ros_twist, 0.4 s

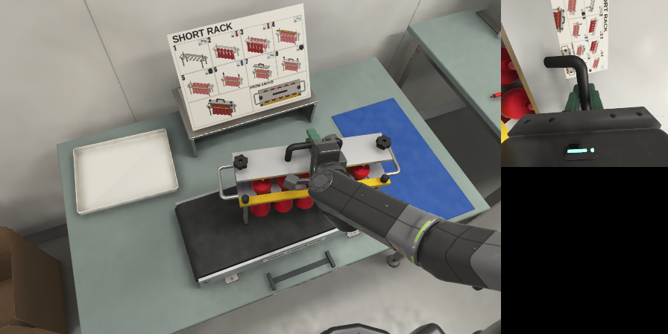R 646 -48 378, 88 -34 -32, 30 -11 95, 16. Base. Camera 304 332 1082, 43 -26 -87, -51 -86 1

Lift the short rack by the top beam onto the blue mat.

twist: {linear: {x: -0.013, y: -0.127, z: 0.007}, angular: {x: 0.00, y: -0.01, z: -0.40}}
gripper: {position: 0.000}
cmd_vel: {linear: {x: 0.000, y: 0.000}, angular: {z: 0.000}}
